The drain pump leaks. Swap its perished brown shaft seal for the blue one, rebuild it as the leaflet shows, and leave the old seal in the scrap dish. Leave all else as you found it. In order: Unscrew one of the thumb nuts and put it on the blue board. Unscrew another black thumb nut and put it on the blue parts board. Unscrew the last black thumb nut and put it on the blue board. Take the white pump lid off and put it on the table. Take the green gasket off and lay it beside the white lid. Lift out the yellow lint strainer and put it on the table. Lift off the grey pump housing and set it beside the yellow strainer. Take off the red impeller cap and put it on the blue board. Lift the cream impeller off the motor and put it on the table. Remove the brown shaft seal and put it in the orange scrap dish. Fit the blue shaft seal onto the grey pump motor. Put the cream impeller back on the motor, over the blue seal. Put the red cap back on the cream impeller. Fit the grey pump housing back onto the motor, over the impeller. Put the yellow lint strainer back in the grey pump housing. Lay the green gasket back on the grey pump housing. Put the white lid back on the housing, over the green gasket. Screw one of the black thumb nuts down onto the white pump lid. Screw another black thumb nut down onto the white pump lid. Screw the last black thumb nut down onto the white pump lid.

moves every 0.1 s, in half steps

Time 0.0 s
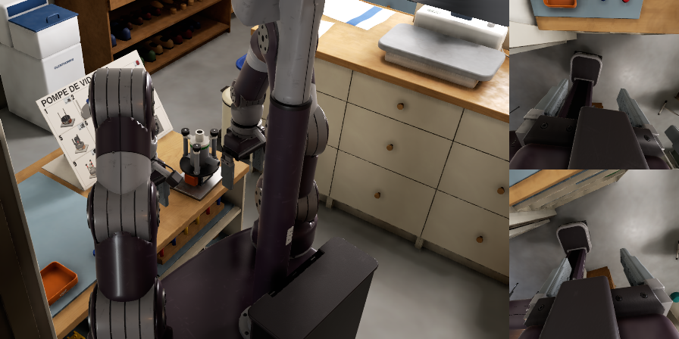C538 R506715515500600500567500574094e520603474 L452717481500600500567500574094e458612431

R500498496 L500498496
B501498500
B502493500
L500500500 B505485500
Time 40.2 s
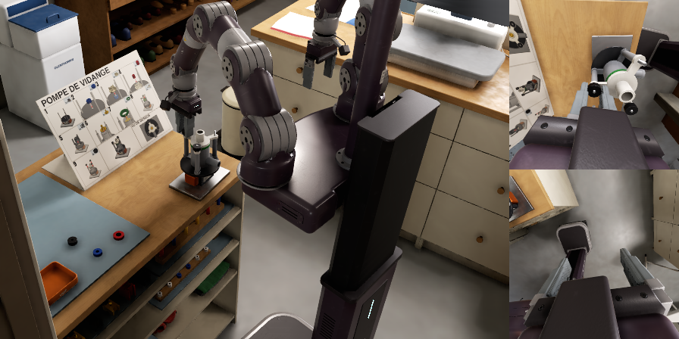C538 R561715636500600500567500574094e576604594 L462749607500600500574500433024e486640566

hold
hold
L502498496500454500500
L503498494500408500500
L502496496500388500500
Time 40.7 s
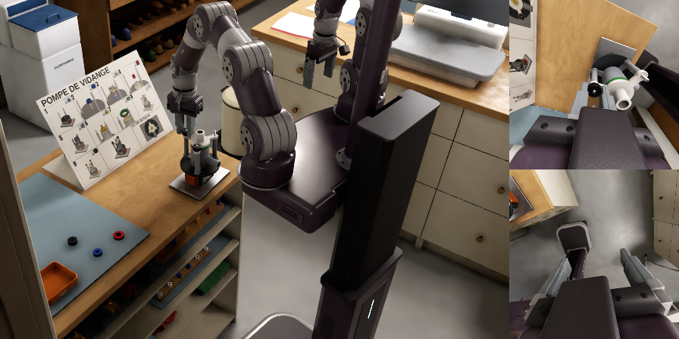C538 R562715636500600500567500574094e576604594 L463749606500600500595500469024e486640565

L502496496500388500500
L500496498500388500500
L500496498500388500500
L498496498500386500500
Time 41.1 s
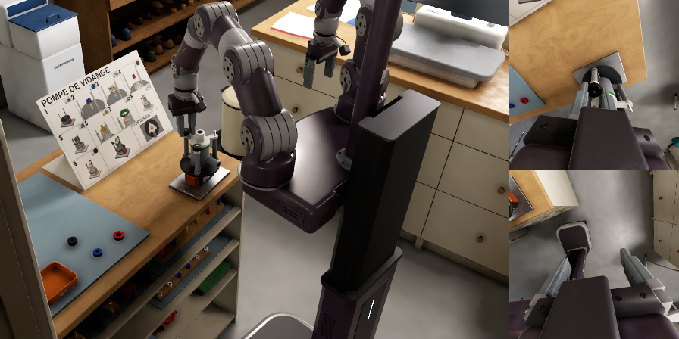C538 R562715636500600500567500574094e576604594 L463749606500600500592500540024e486640565

L498496496500386500500
L496496496500388502500
L497498494500388502500
L497496494500386500500
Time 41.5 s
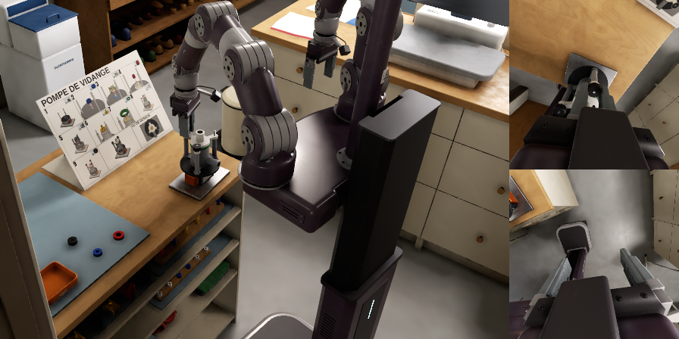C538 R562715636500600500567500574094e576604594 L463749607500600500522500597024e486640565

L497496494500386500500
L497496492500386500500
L499496490500388500500
L501496490500388500500
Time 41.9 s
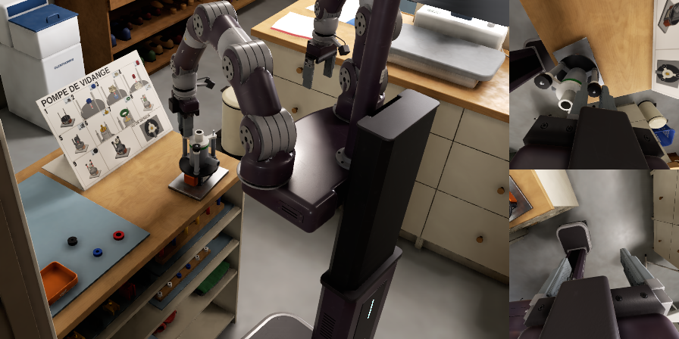C538 R561715636500600500567500574094e576604594 L463749607500600501443500582024e486640565

L503496490500386500500
L503496490498386500500
L503496490498388500500
L505496491498388498500
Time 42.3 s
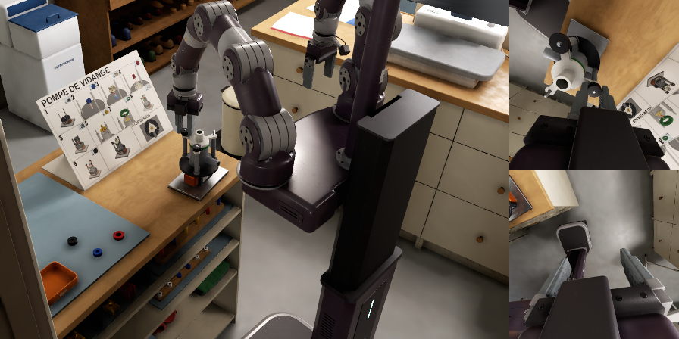C538 R561715636500600500567500574094e576604594 L462749607499600501401499513024e486640565

L505498491498394498515
L505498491498432498514
L503496494
hold
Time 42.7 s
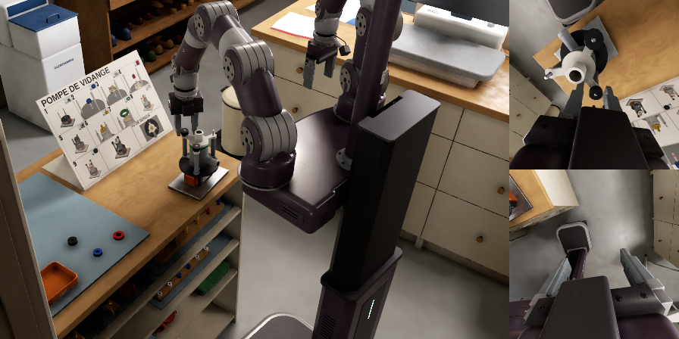C538 R562715635500600500567500574094e576604594 L463748606499600500404500473038e486640565

L498500500500508500500
L498500498500546500500
L500500496500588500500
L502500496500610500500
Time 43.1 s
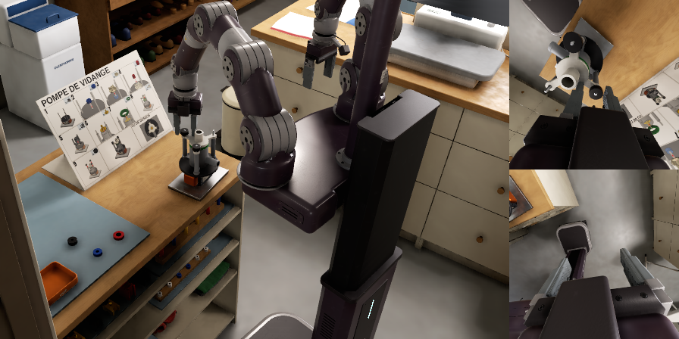C538 R561715636500600500567500574094e576604594 L463749606500600500401500515038e486640565

L502498498500612500500
Re500502500 L500498498500612500500e497496506
L500498498500612500500
L500500498498614500500
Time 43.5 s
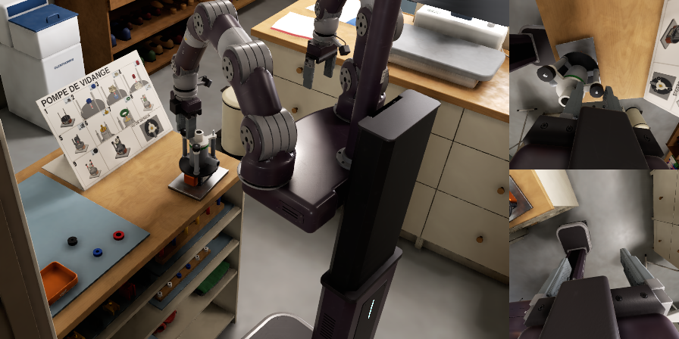C538 R562715636500600500567500574094e576604594 L463749606500600500445500583038e486639566

L500498498500614500500
L500498498500612500500
L500498498500612500500
L500498498500612500500
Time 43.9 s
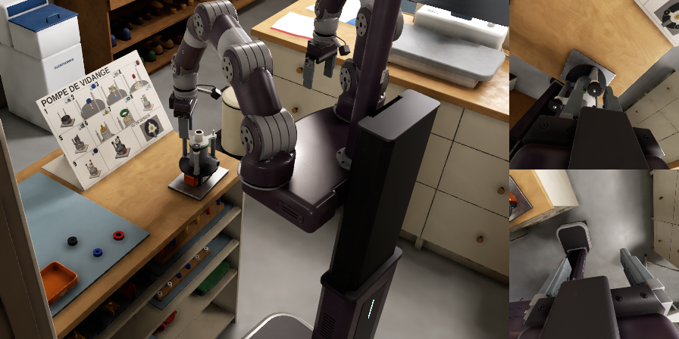C538 R562715636500600500567500574094e576604594 L463749606500600500514500599038e486639566

L500498498500612500500
L500498496500612500500
L500498496500612500500
L500498498498612500500
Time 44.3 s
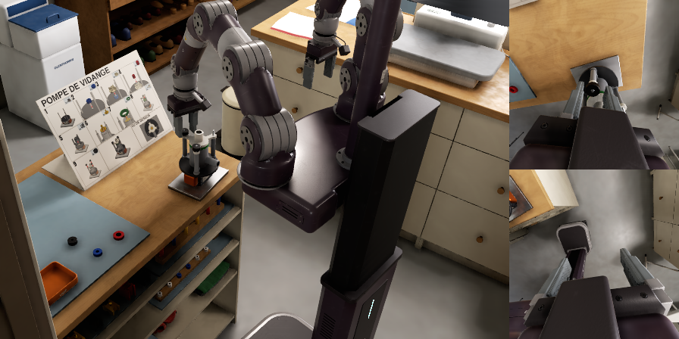C538 R562715636500600500567500574094e576604594 L463749606500600500588500548038e486639566

L502498498498612500500
L502498498500612500500
L500496496500614500500
L500498496500612500500
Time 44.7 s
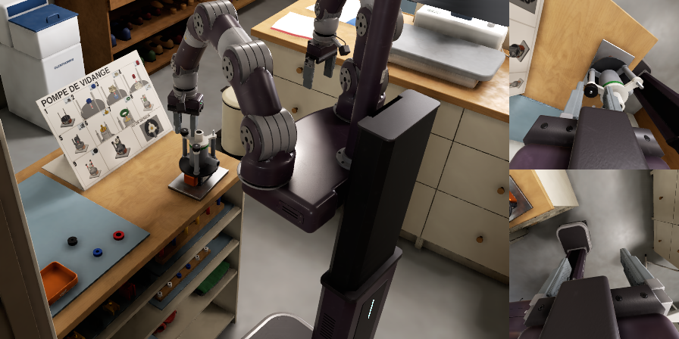C538 R562715636500600500567500574094e576604594 L463749606500600500594500467038e486639566

L500498496500612500500
L500500498500612500500
L500498498500612500500
L500498498500612500500
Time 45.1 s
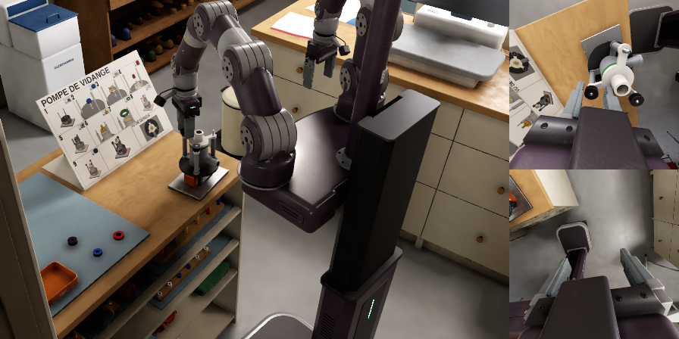C538 R562715636500600500567500574094e576604594 L463749606500600499540500408038e486640566

L500498498500614500500
L500500498500614500500
L500500498502612500500
L500498498502612500500
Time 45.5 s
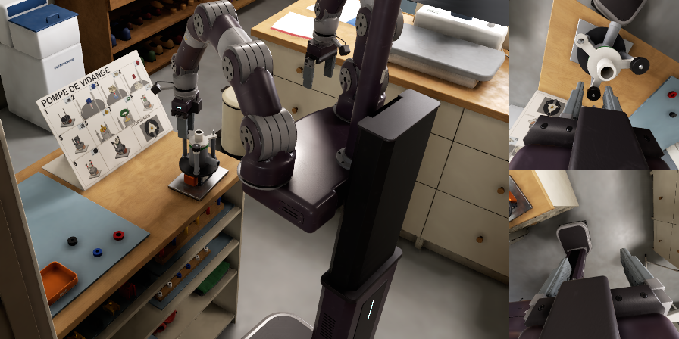C538 R562715636500600500567500574094e576604594 L463749606500600500459500409038e486640566

L500496496500604500500
L500498496500566500500
L500498498500524500500
L500498498500504500500
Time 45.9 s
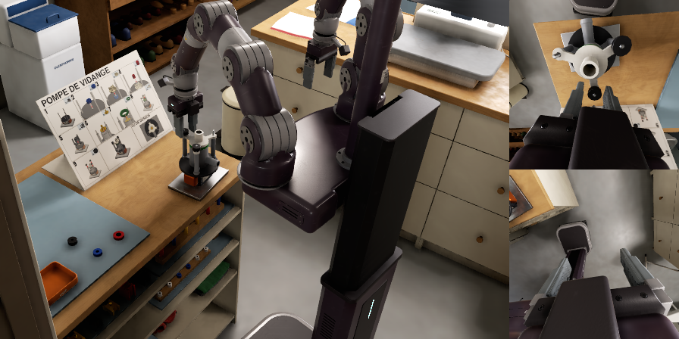C538 R562715636500600500567500574094e576604594 L463749606500600500426500432038e486639566

L500498498500500500462
hold
hold
hold
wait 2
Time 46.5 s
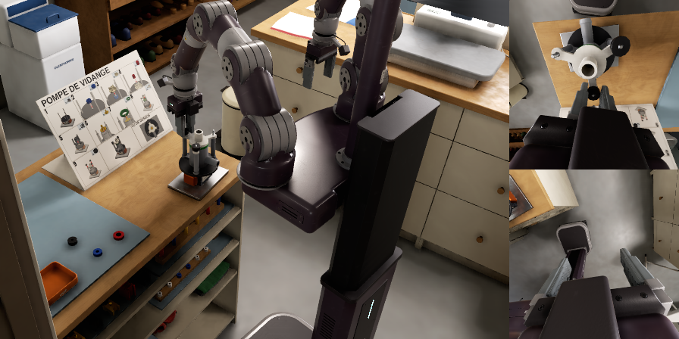C538 R561715636500600500567500574094e576604594 L462749606500600500426499432024e486640566

L504498498502454500500
L504498498502408500500
L504498498500388500500
L502498496500386498500
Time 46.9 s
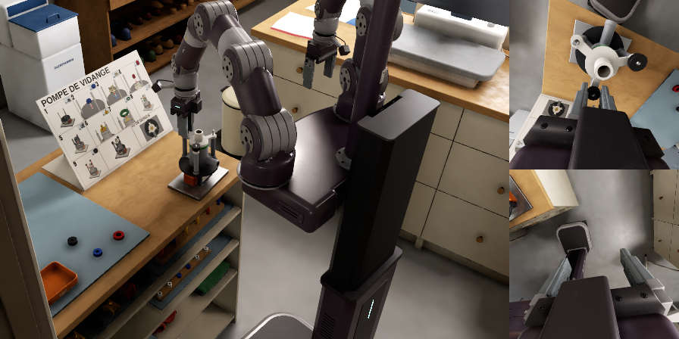C538 R562715636500600500567500574094e576604594 L463749607499600500460499408024e486639566

L503498494502386498500
L501498492502384500500
L501498490500384500500
L501498490500386500500
